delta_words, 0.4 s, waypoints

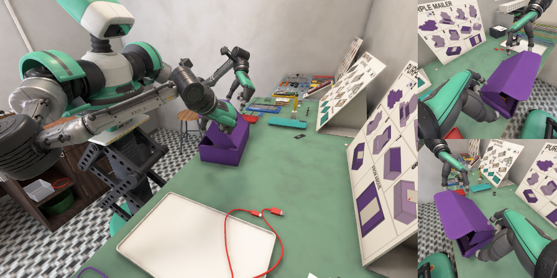R 5 253 518, -20 86 46, 95 7 29, 48, tips 15 4 124, 15 90 125, 7 43 74, -10 41 66, -21 39 59. L 84 254 730, -46 86 -22, -53 -7 84, 49, tips 15 -4 124, 15 -91 125, 6 -43 74, -10 -41 66, -21 -39 59. Base. Camera 395, -4 49 87, 100 8 0

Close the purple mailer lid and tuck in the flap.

R left 2 up 6 near 2 tipnear 1 cw 5 tipright 2 close 9t501508500i500492500m500500500r500500500l500500500 L right 6 down 2 near 2 tipaway 1 cw 2 tipright 2 close 1t500500500i500501500m500500500r500500499l499500500 B500500500
